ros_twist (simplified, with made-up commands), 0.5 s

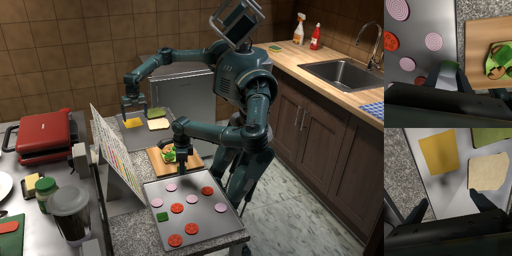R 532 -150 92, 0 0 -100, -99 -15 0, 100. L 383 292 68, 0 0 -100, -22 -97 0, 39. Base. Camera 601 1332 915, -21 -83 -52, -97 24 0

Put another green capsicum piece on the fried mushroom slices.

right_twist: {linear: {x: 0.000, y: 0.000, z: 0.000}, angular: {x: 0.00, y: 0.00, z: 0.00}}
right_gripper: {position: 0.100}
left_twist: {linear: {x: 0.046, y: -0.240, z: 0.028}, angular: {x: 0.00, y: 0.00, z: -0.59}}
left_gripper: {position: 0.038}
cmd_vel: {linear: {x: 0.000, y: 0.000}, angular: {z: 0.000}}
